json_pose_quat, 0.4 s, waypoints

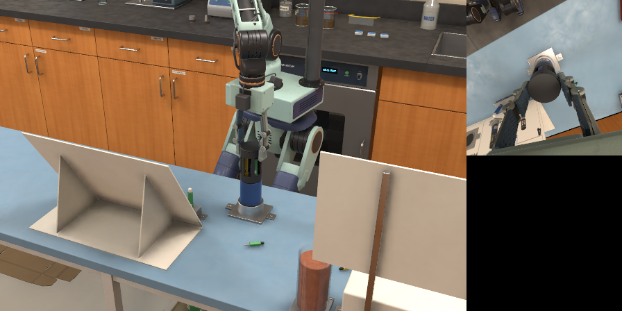R 493 285 998, 0 0 -100, -4 100 0, 56. Camera 1574 1042 1691, -70 -53 -48, -60 80 -1
{"arm": {"position": [0.493, 0.285, 0.998], "rotation": [0.000, 0.020, -1.000, 0.001], "gripper": 0.056}}

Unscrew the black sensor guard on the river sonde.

{"arm": {"rotation": [0.000, 0.338, -0.941, 0.001], "gripper": 0.046}}
